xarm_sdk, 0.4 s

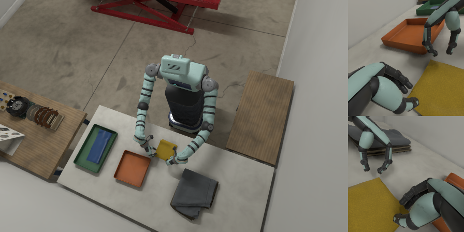R 661 -22 59, -26 37 -89, 92 38 -11, 19, tips 12 24 104, 18 54 105, 4 55 105. L 674 103 58, -34 -30 -89, -86 49 16, 18, tips 13 -24 104, 18 -54 105, 3 -54 105. Base. Camera 826 362 1580, -30 -21 -93, -35 93 -10
right.set_servo_cartesian([661.5, -21.9, 59.0, -172.7, -26.0, 109.0])
right.set_gripper_position(197)
right.move_thumb(12.5, 23.5, 104.5)
right.move_index(17.8, 54.3, 105.4)
right.move_middle(3.6, 55.3, 105.0)
left.set_servo_cartesian([674.2, 102.7, 57.8, 169.6, -24.7, -115.2])
left.set_gripper_position(192)
left.move_thumb(13.1, -23.7, 104.3)
left.move_index(17.7, -54.5, 105.4)
left.move_middle(3.2, -54.4, 105.2)
base.move(0.0, 0.0, 0.0)

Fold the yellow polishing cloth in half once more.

right.set_servo_cartesian([637.1, -47.3, 81.7, -182.2, -17.8, 116.9])
right.set_gripper_position(198)
right.move_thumb(12.2, 23.7, 105.0)
right.move_index(17.9, 54.3, 105.4)
right.move_middle(3.6, 55.8, 104.9)
left.set_servo_cartesian([648.8, 130.8, 81.5, 181.4, -17.9, -123.6])
left.set_gripper_position(193)
left.move_thumb(13.1, -22.9, 104.7)
left.move_index(17.7, -54.3, 105.3)
left.move_middle(3.2, -54.3, 105.2)
base.move(0.1, 0.2, 0.0)
